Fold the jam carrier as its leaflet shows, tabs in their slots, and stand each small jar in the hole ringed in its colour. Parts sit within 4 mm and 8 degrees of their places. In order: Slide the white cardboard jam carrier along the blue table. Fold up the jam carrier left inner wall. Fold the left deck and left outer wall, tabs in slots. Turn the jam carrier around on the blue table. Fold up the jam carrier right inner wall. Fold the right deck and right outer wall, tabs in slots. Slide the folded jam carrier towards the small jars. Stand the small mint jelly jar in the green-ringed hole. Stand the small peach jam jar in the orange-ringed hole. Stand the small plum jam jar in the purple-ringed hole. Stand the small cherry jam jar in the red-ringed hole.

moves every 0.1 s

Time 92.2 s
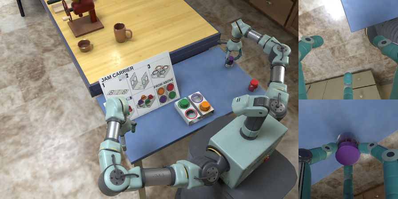C553 R613814569500600500566500575042t500470647i525514647m475514646e655755512 L455777406500600500577500564096t500556647i548472647m452472647e457728336

R501478498t500508496i490494495m510494495
R501460499t500510496i488493495m511493495
R500447500t500511496i487493495m512493495
R499444499
R500451499t500510497
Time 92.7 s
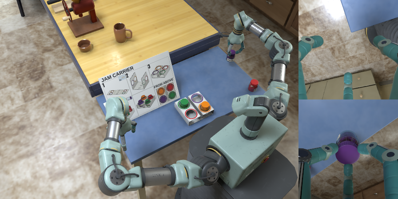C553 R613798569500600500566500575039t500472646i523514646m476514645e654749511 L456777406500600500577500564096t500556647i548472647m452472647e457728336

R500467499
Ri488492495
R500492499
hold
hold
R494497489500498500500
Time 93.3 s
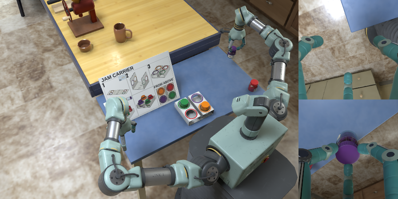C553 R613793569500600500566500575039t500472646i523513646m476514645e653744511 L455777406500600500577500564096t500556647i548472647m452472647e457728336

R485497478500496500500
R473496464500494500500
R463496453500492500500
R457495446500490500500
R454495442500489500500e497504502
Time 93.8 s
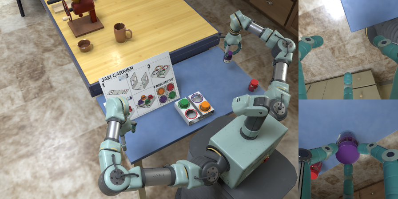C553 R603792556501600500560499580039t500472646i523513646m477514645e656745510 L456777406500600500577500564096t500556647i548472647m452472647e457728336

R453495442500489500500
R453496444499489501500
R453497445499489501500
R453497445499489501500
R452497443499489500500
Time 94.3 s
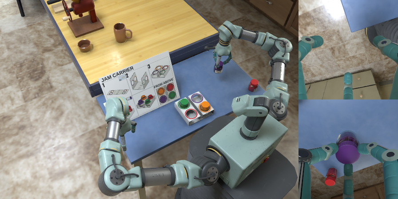C553 R585791534500600501547499588039t500472646i523513646m477514645e651745512 L455777406500600500577500564096t500556647i548472647m452472647e457728336

R452497443500489500500
R452496443500489500500m511492496
R453496443500489500500
R453496443499489500500
R454496443499489501500
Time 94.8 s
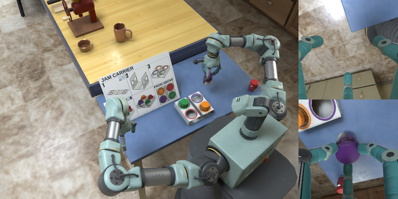C553 R567790511501600501533499594039t500471646i523513646m476513646e636744515 L455777406500600500577500564096t500556647i548472647m452472647e457728336

R457503448499490501500
R464511455499492501500e454511504
R476520469500494500500e467518504
R488524483e482520504
R497519493
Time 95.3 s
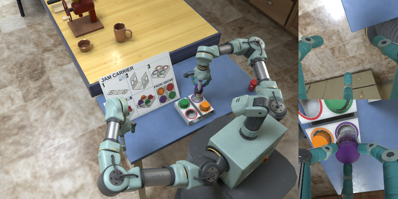C553 R554795495501600501523499597039t500471646i523513646m476513646e620747516 L455777406500600500577500564096t500556647i548472647m452472647e457728336

hold
hold
Ri489492495m512493495
R501499500
hold
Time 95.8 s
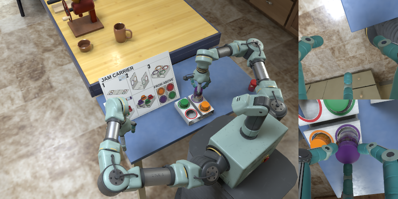C553 R553798494501600501522499597039t500471646i523513646m476513646e619749516 L455777406500600500577500564096t500556647i548472647m452472647e457727336

hold
hold
R502499500
R503499500
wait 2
R501498500
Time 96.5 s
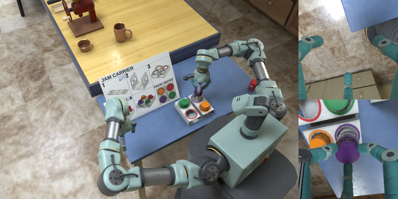C553 R554799495501600501522499597039t500471646i523513646m476513646e620749516 L455777406500600500577500564096t500556647i548472647m452472647e457727336

R501498500
hold
R500502500
R499508500
R499514500
R499518500
R500521499
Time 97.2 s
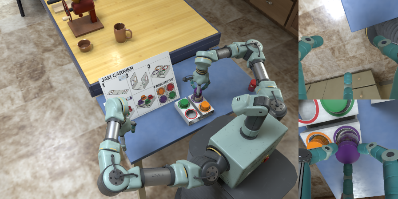C553 R553802495501600501522499597039t500471646i523513646m476513646e619752517 L455777406500600500577500564096t500556647i548472647m452472647e457727336

R500525499
R501526499
R501524500
R502517500t500505499i495496498m506496498
Rt500501500i499500500m501500500
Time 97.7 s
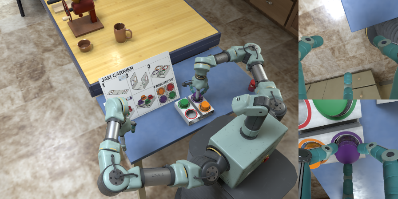C553 R553812495501600500522499597039t500471646i523513646m476513646e619758517 L455777406500600500577500564096t500556647i548472647m452472647e457727336

Rt500499500i501501500m499501500
R501500499t500497500i502501500m498502500
R501493499t500499500i501500500m499500500
R500481499t500499500i501501500m499501500
R503465500t500490500i510506500m491505500
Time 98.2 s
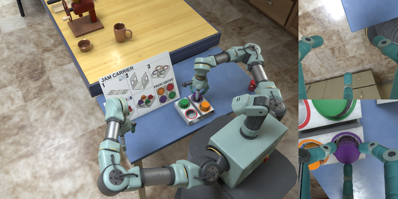C553 R553811495501600500522499597044t500469646i525514646m474514646e619757517 L455777406500600500577500564096t500556647i548472647m452472647e457727336

R507449501500501501500t500487500i513508500m487508500
R521447504500504501500t500494500i507504500m493504500
R540458509500508500500t500491500i510506500m490506500
R558475513499510500500t500486500i514508500m487508500
R570488516499512500500
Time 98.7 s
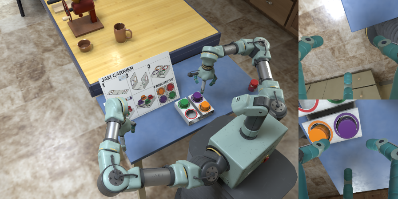C553 R562795497500600501528499596077t500453647i540523646m460523646e629747516 L455777406500600500577500564096t500556647i548472647m452472647e457727336

R574494517500513500500
R575496516500513500500i503502500
R575497515500513499500
R575498516500513499500
R575499516500513499500
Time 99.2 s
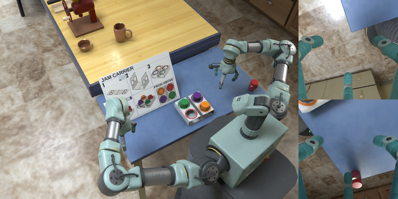C553 R591793505500600500545500589095t500444646i548528646m452528646e660749509 L455777406500600500577500564096t500556647i548472647m452472647e457727336

R575499517500513499500
R576498516500513500500
R576498516500513500500
R576498515500513500500
R576498515500513499500
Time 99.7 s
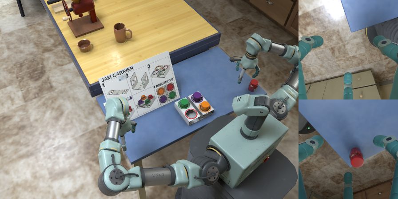C553 R620793513499600500560500580095t500444646i548528646m452528646e686754493 L456777406500600500577500564096t500556647i548472647m452472647e457727336

R567504513500512499500
R550512510500509499500
R530516506
R514512503
hold
